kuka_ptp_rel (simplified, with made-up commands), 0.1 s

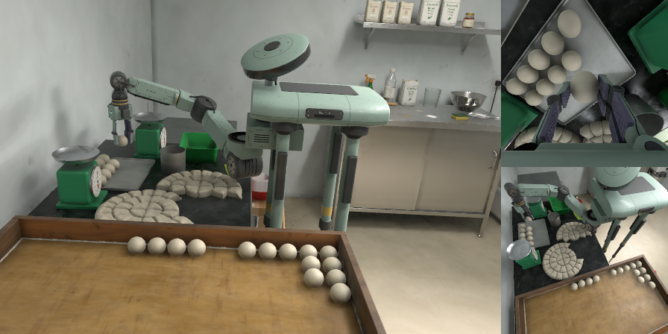R joints 62 110 -76 75 -73 108 61, 746 -201 138, -1 1 -100, -68 -74 0, 44. Torso joints 618. Base. Camera 216 1521 717, -1 -93 -36, -100 -1 6

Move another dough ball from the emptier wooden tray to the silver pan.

PTP_REL {A1 -0.96, A2 -0.91, A3 -1.24, A4 -2.89, A5 -1.36, A6 -0.69, A7 -2.51}
GRIP(43.7)
